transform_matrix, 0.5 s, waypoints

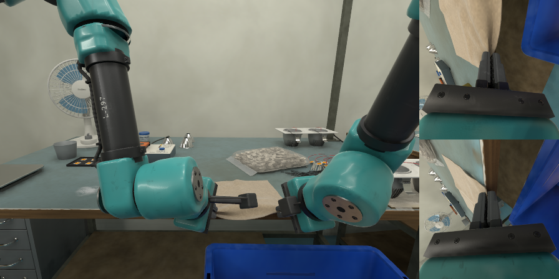R 679 -201 13, 53 55 -64, -44 -46 -77, 2. L 584 -53 13, 75 16 -64, -63 -14 -77, 3. Camera 223 -285 277, 82 52 -23, 53 -85 1
right matrix: 0.723 -0.444 0.530 0.679 -0.691 -0.465 0.554 -0.201 0.001 -0.766 -0.643 0.013; gripper: 0.002
left matrix: 0.211 -0.629 0.748 0.584 -0.978 -0.137 0.160 -0.053 0.001 -0.765 -0.644 0.013; gripper: 0.003

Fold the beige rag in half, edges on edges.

right matrix: 0.723 -0.462 0.514 0.681 -0.691 -0.478 0.543 -0.198 -0.005 -0.748 -0.664 0.021; gripper: 0.000
left matrix: 0.219 -0.646 0.731 0.585 -0.976 -0.150 0.159 -0.053 0.007 -0.748 -0.663 0.020; gripper: 0.005
